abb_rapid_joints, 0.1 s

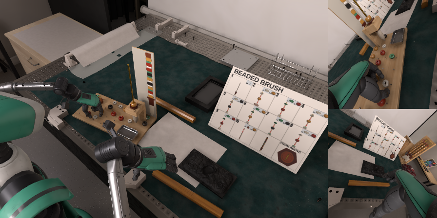R joints 96 92 -43 141 -95 102 -114, 381 -311 1033, 0 0 -100, 92 -38 0, 96, tips 15 -12 123, 21 106 124, 4 106 125, -13 107 122, -28 104 102. L joints 77 74 -67 125 73 -55 14, 491 192 832, 1 0 -100, -80 60 -1, 19, tips 15 -23 125, 16 -69 126, 6 -44 74, -10 -41 66, -21 -39 60. Torso joints 155. Base. Camera 116 -598 1706, 52 47 -72, 66 -75 -1
T_ROB_R: MoveAbsJ [96.1,91.9,-42.9,140.6,-94.8,101.9,-113.6], vmax, fine, tool0;
T_ROB_R: g_MoveTo 96.0;
T_ROB_R: Set_thumb [14.9,-12.0,123.1];
T_ROB_R: Set_index [21.1,105.6,124.2];
T_ROB_R: Set_middle [3.9,106.2,125.3];
T_ROB_R: Set_ring [-12.5,106.7,121.6];
T_ROB_R: Set_little [-28.2,104.4,102.2];
T_ROB_L: MoveAbsJ [76.5,74.2,-67.1,124.6,73.2,-54.7,14.4], vmax, fine, tool0;
T_ROB_L: g_MoveTo 18.6;
T_ROB_L: Set_thumb [15.0,-23.0,124.5];
T_ROB_L: Set_index [15.7,-69.5,125.6];
T_ROB_L: Set_middle [6.4,-43.8,74.3];
T_ROB_L: Set_ring [-9.8,-40.5,66.4];
T_ROB_L: Set_little [-20.8,-38.5,60.0];
Set_torso [155.3];
Set_base [0.0,0.0,0.0];

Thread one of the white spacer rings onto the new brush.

T_ROB_R: MoveAbsJ [96.1,91.7,-42.8,140.5,-94.8,102.0,-113.6], vmax, fine, tool0;
T_ROB_L: MoveAbsJ [76.3,74.1,-67.3,124.5,72.9,-54.5,14.5], vmax, fine, tool0;
T_ROB_L: g_MoveTo 18.9;
T_ROB_L: Set_thumb [15.0,-23.6,124.6];
T_ROB_L: Set_index [15.5,-70.7,125.8];
T_ROB_L: Set_middle [6.2,-43.1,74.1];
T_ROB_L: Set_ring [-9.8,-40.5,66.5];
T_ROB_L: Set_little [-20.7,-38.6,60.0];
Set_base [0.0,0.1,0.0];
